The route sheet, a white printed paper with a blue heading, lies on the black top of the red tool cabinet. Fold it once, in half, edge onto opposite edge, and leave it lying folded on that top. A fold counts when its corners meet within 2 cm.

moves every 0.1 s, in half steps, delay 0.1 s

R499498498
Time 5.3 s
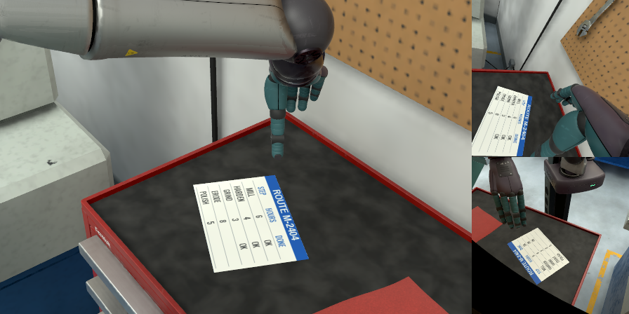C537 R516625438500600500512500599096t515488623i521606624m504606625r487607622l472604602e441551369

Rt500499499i500502499
Rt500492497i500509496m500505498r500503499
Rt498485492i500518489m500512493r500509495l499505497
Rt500481488i500521486m500520487r500515490l499511492
Rt500484488i500515489m500514489r500516488l498517485
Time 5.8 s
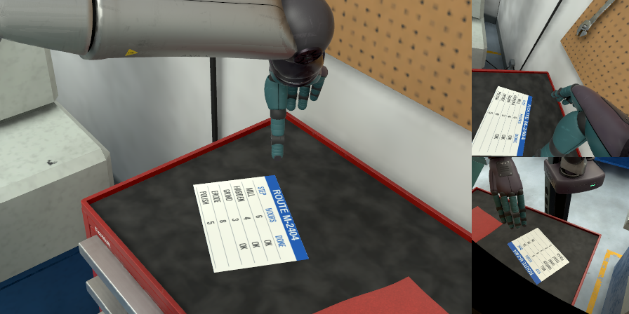C537 R515625438500600500512500599096t515483621i521609623m504609624r487609621l472605602e441551369

Rt499490491i500509492m500510492l499513488
Rt500496494m500506494r500508493
Rr500506495l499504495
Rt501501500i500498501m501500500r500502499l500501498
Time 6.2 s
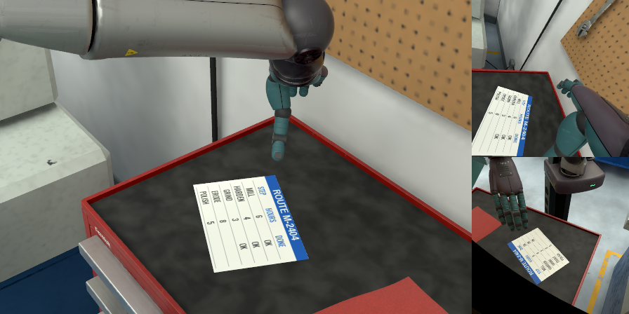C537 R515625438500600500512500599096t514464608i521629609m504627611r487626609l470621588e441551369

R496514501500498500500t501508508i500487510m500488510r500489509l502495505
R490534506500494500500t500512510l502494506
R485560513500488500500t500510508i500493505m500495504r500495504l501495505
R481578518500484500500t500504503i500498501m500499500r500497502
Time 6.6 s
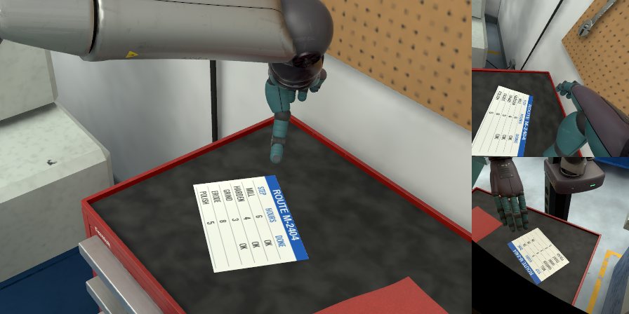C537 R515627438500600500511500599096t515471613i521620616m504621617r487621613l472616593e442551369

R476594521500480500500t500502500i500495502m500498500
R476604523500480500500t500496497i500499501m500497502
R474610525502478500500t500501500
R471612526502478500500t500506502i500497501
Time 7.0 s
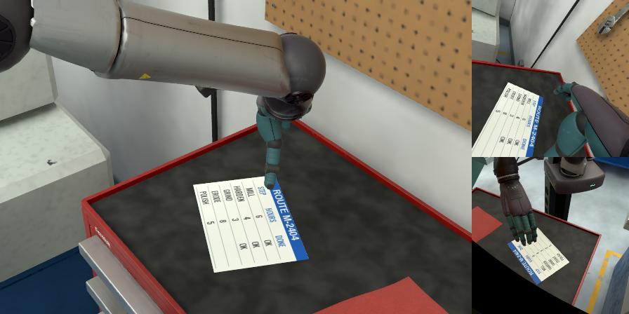C537 R512642442500600499500501600096t515475615i521615618m504618618r487618615l472615595e447554372

R474610525502478499500t500518507i500490504m500496501
R474604523500480498500t500502501i500499500m500499500
R477592519500482498500t501494499i500505498m500501500
R480578516500484500500t500491497
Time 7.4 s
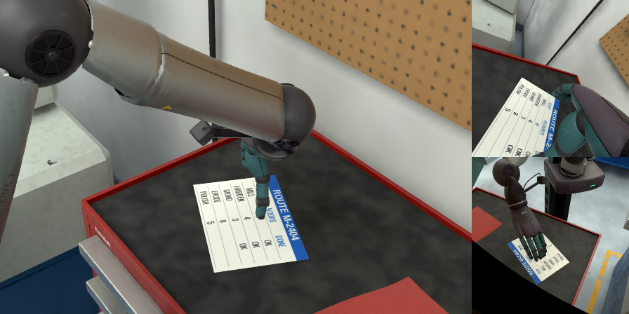C537 R507661447500600500487500599096t515486620i521610620m504615619r487618615l472615595e457559376

R485556511500488500500
hold
R496508501
hold
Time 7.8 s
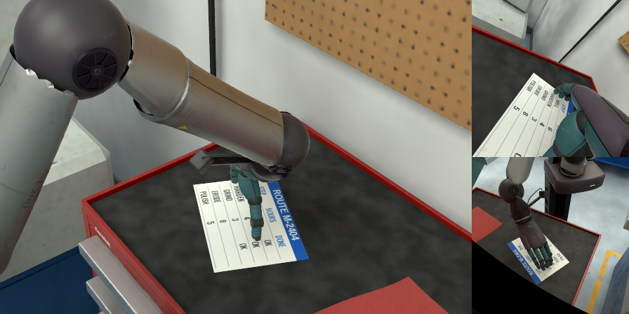C537 R505672449500600500480500598096t515477617i521617618m504617619r487618615l472615595e463564379

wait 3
R499498498
R497498495
hold
hold
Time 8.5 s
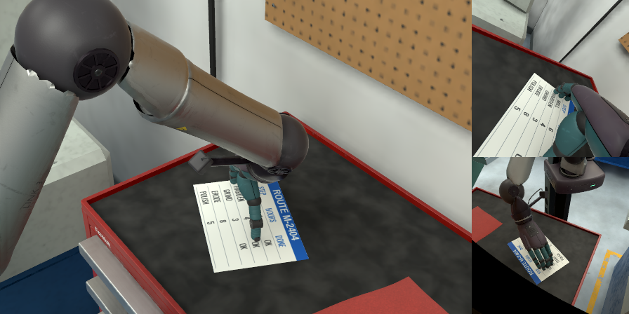C537 R504673449500600500480500598096t515477617i521617617m504617619r487618615l472615595e463563379

hold
hold
R500508498502500500500
R504524499
R504530499
